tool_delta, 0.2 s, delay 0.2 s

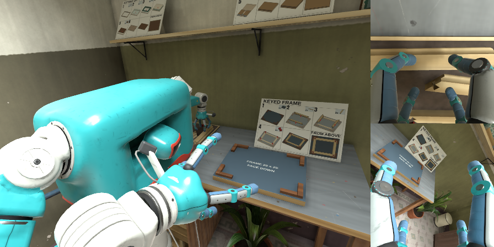R 35 232 293, 64 24 72, 76 -7 -65, 126, tips 0 -73 123, 72 0 123, 0 72 123, -72 0 123. L 75 553 1224, 0 100 0, 24 0 -97, 68, tips 0 41 123, 40 0 123, 0 -40 123, -41 0 123. Base. Camera 620, -3 39 92, 100 8 0

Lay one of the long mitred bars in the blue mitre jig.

R500500501 L510501534500499498500t500500500i500500500m500500500r500500500 B500500500
